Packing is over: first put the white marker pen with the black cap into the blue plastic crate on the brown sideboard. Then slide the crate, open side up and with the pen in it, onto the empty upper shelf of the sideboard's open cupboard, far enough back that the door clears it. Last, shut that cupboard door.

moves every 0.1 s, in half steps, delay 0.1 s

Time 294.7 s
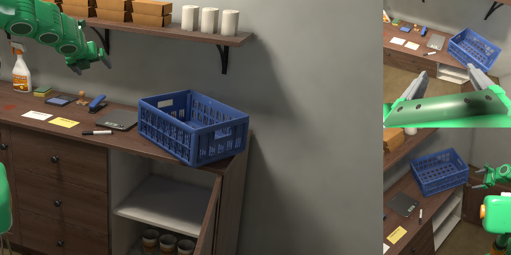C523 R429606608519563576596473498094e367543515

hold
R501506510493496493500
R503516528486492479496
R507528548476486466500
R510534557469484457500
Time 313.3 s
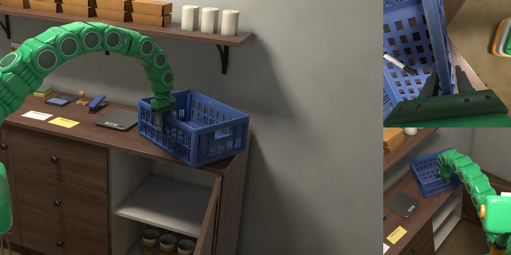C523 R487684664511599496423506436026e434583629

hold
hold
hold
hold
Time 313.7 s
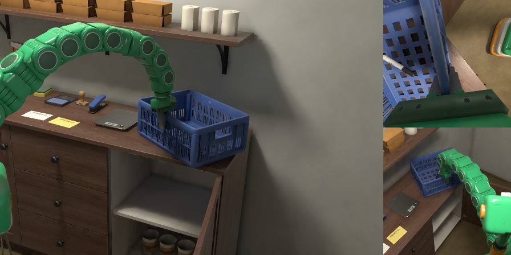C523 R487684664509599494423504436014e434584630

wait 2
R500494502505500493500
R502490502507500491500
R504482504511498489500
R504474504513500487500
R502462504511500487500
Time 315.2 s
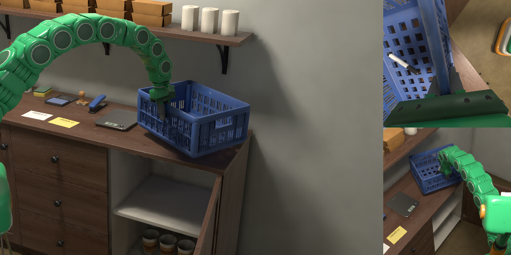C523 R487672665516599501424513437018e429574625

hold
hold
hold
R502492504
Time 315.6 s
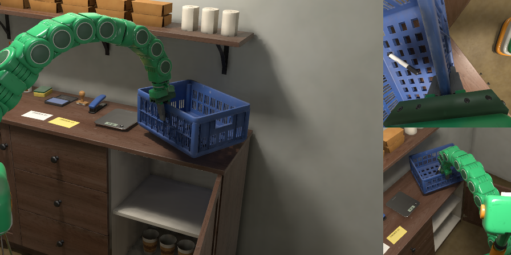C523 R487672665517599501424513437018e429574625

hold
R504494504507500491500
R504492502509500489500
hold
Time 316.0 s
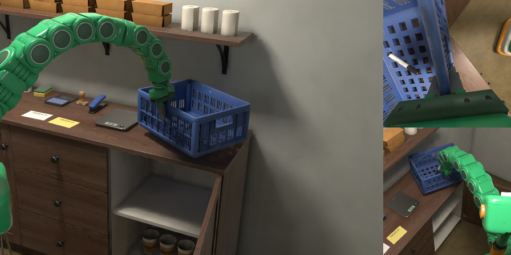C523 R488672665517598501424514437018e429574625

hold
R494494479505496493500
R485494453507492491500
R474490426505488491500
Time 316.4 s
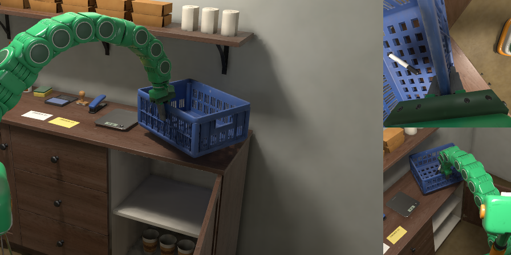C523 R486672661518598502426515435018e428571620

R467490409503486494500
R466492401504486496500
R465492397502486496500
R465492397502486496500
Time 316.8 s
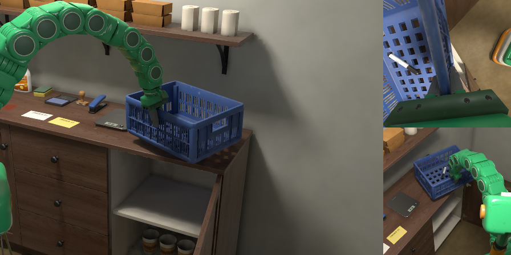C523 R479672642519598504434516427018e423563604

R465492395504486496500
R465490395504486498500
R465492395504486498500
R463492395504486498500
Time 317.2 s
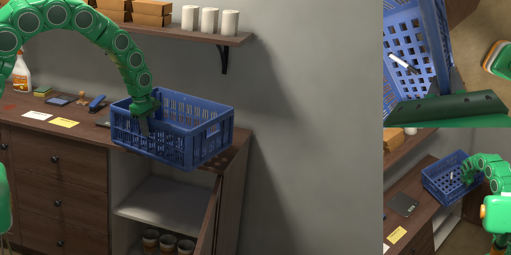C523 R471672619518598505444515418018e419558584

R463494395504486496500
R465494395504484496500
R467502395504486498500
R465520399506488499500
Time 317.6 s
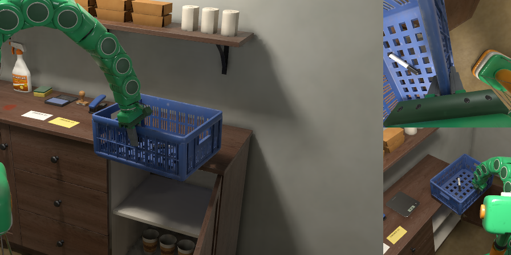C523 R463672596518598506456514411018e414555564

R471538411506488497500
R477566430506490497500
R483586453506494501500
R490596477
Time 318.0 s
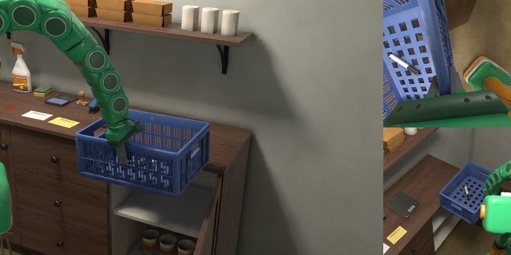C523 R458685579519598506464513408018e417562556

R495598492
R500602498508500499500
R500602500
R498602502
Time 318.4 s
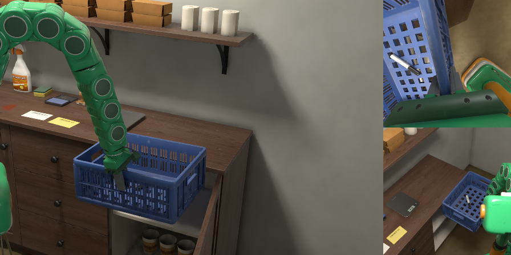C523 R457708577518598506464512408018e429579566

R498602502
R498604502
R498604504
R501602512
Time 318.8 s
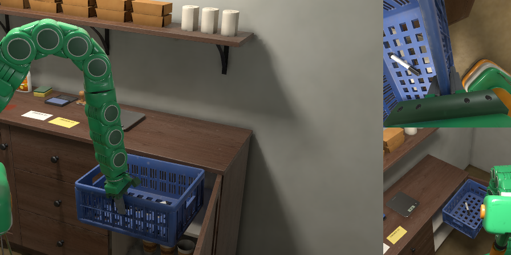C523 R457732577518598505464512408018e440601578

R506600523
R514590539
R522582556
R526568574
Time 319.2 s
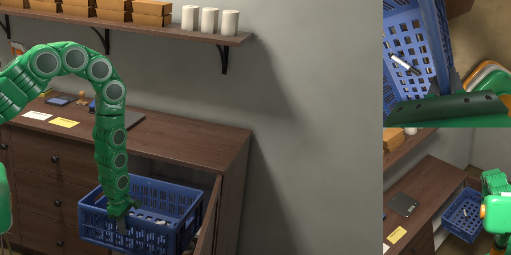C523 R459755583516599504463510407018e447623591

R533548589514498495500
R539530601
R541514604
R544504610
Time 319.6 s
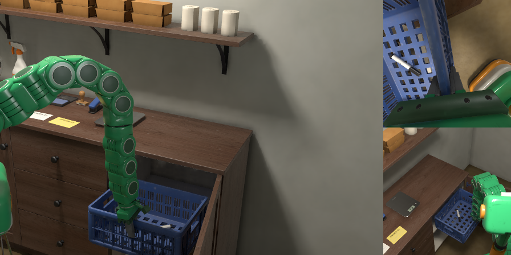C523 R465766601515599504464509407018e449632604

R542500610
R544494612
R544494612
R541498608
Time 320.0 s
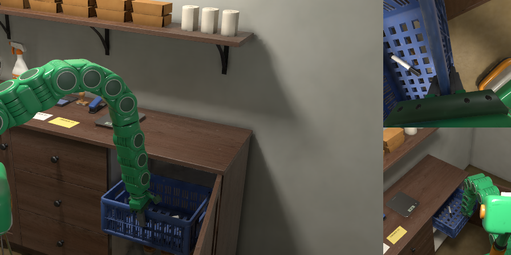C523 R474768623515599504464509407018e450635615

R536506599512498495500e506532542
R523518568508498497500e502538536
R521526546506498497500e504544524
R507526533e509542509
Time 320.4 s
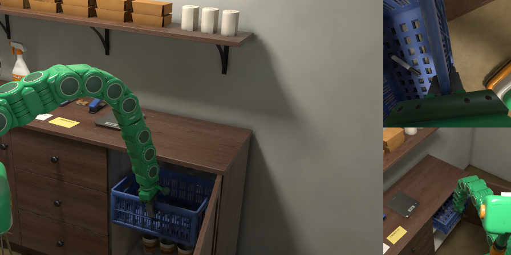C523 R480770637515599502464508407017e449641624

R499516528510500497500e516526498
Re516506498
Re527496493
hold
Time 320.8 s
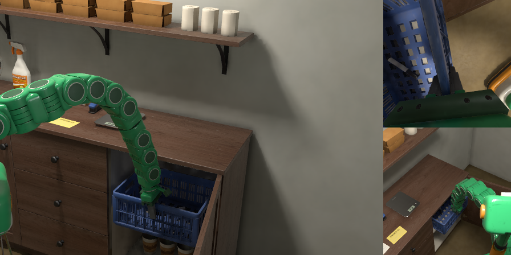C523 R480774640514599503464508407016e448644625

hold
R503502506500502504540
R503502506500500504540
R503498506504500500540
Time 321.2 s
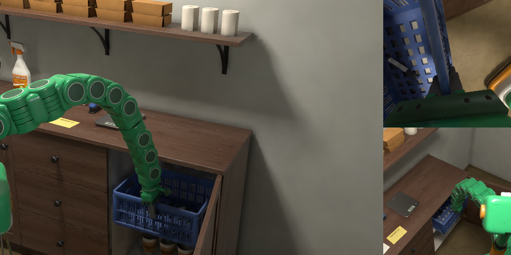C523 R481774641512599501463505407025e449645625

R500500502504500498540
R500500500502500498540
R500500500502500498533
R500500500
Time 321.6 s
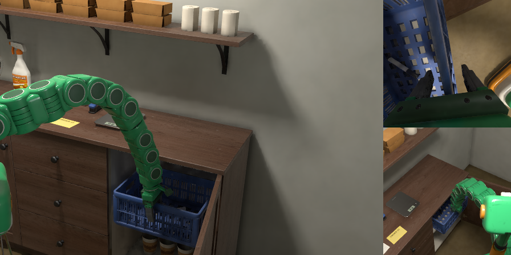C523 R481774641513599503464507407083e448645625

hold
R500498502
R503492506503500494500
R505486510509500485500
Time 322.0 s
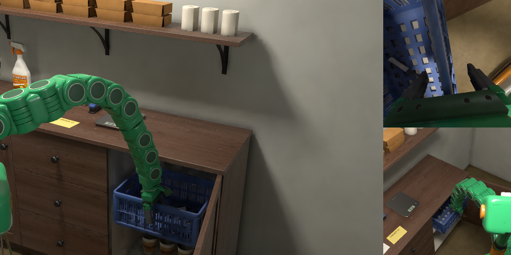C523 R481774641514599503464508407094e448644625

R507478513514498476500
R506474516515498472500
R506470521517498468500
R508470519517498468500
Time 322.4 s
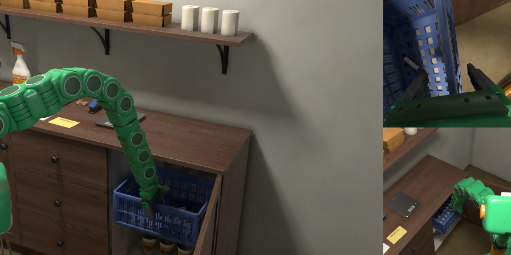C523 R482769645531594514467524409094e440641628

R510474519515498472500
R508484519514498480500
R509490525513498487500
R509494527513498489500
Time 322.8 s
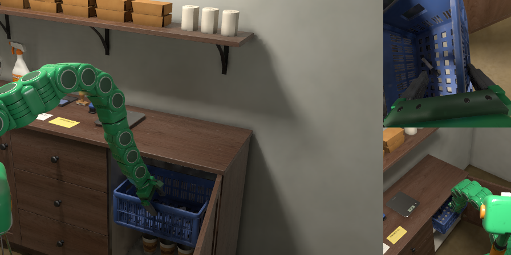C523 R484764649546585524474539412094e435642630

R512496537515498488500
R513496545519498488500
R517494549521496486500
R517494549521496486500
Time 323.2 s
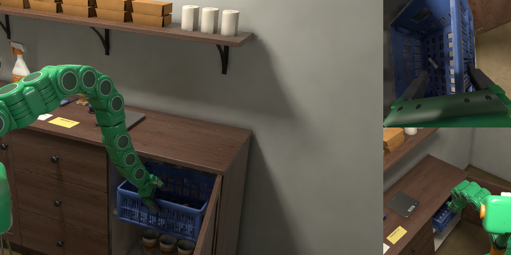C523 R487763658553577535480552417094e434646631

R517494550521496486500
R517494550521498486500
R517496549521498486500
R515494549521496486500
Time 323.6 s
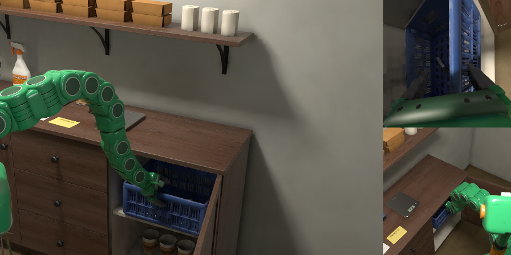C523 R491762668560565547488565425094e435653632

R514494543519496486500
R511494533515498488500
R506498517
hold
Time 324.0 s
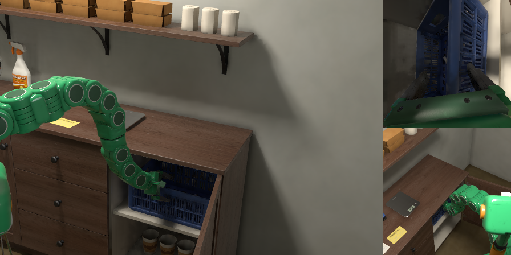C523 R494761677564554555495575434094e436659632

R500500502
hold
R496500498
R480496484502500504500
R462492466501500508494
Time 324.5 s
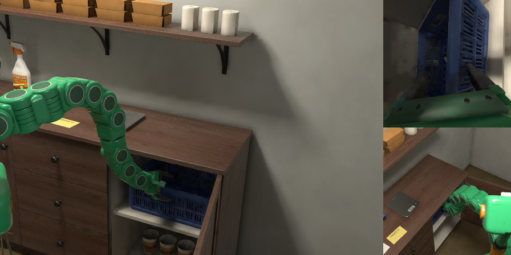C523 R493761676564554556495575434094e435658632

R448484445501500512500
R443474432501502514488
R453468412500502516500
R472462404500502516492e511438451
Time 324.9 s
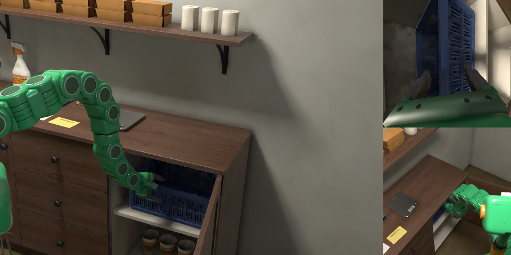C523 R482757664559558556488575434080e429649629

R500454403499502514500e533434432
R518456404499502512491
R535450406499502512500
R538450404499502510491
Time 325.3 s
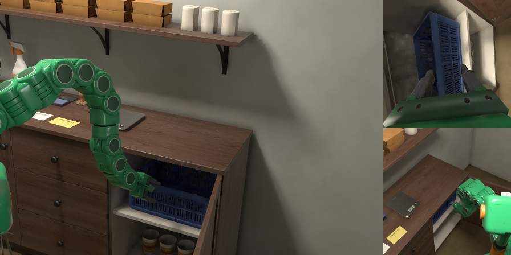C523 R482747643554564555480573435063e437635613

R538452404499502510500e548440401
R539450406499502510492e547438395
R541448405501500510500
R539450406499500510491
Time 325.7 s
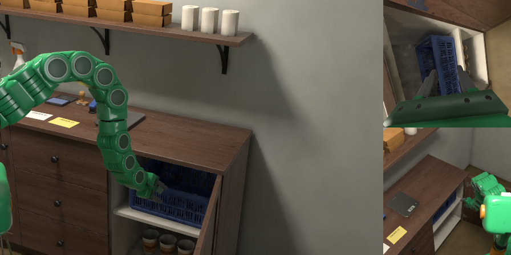C523 R490737623549568555474571435046e447622591

R539450406499502508500
R539448406501502508491
R537452406501500510500
R537452408499500510492e521450389
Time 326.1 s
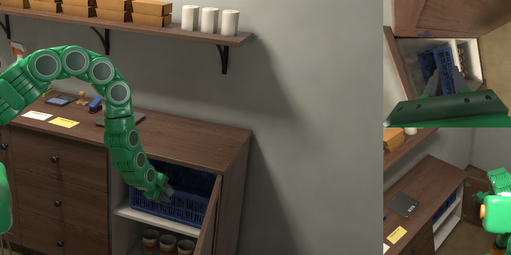C523 R498726603545571555469570435028e452611568

R539448408499502508500e513450394
R537450408499502508491e507454409
R537450406499502508500
R537450410501502508496
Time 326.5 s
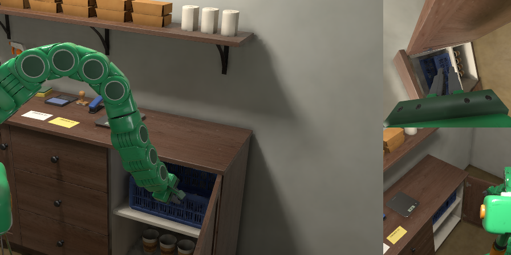C523 R506715583540574554463567435011e455601547

R543452411501502508500
R552460416501500508495
R573468428501500506500
R587480447500502504500
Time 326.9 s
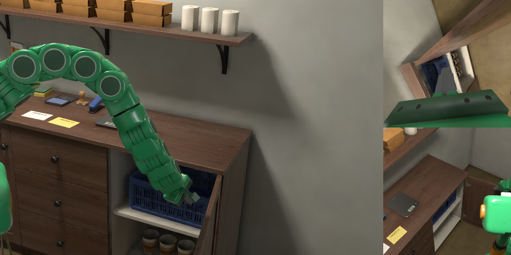C523 R517706564535576554459564435000e457598535

R599492464
R600508474
R575538484
R547562491
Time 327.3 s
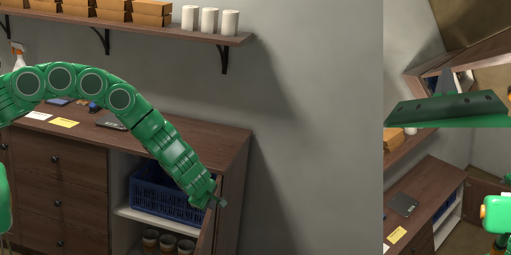C523 R537706556533578553457563435000e467609525

R520564500
R504554502
R498530504
hold
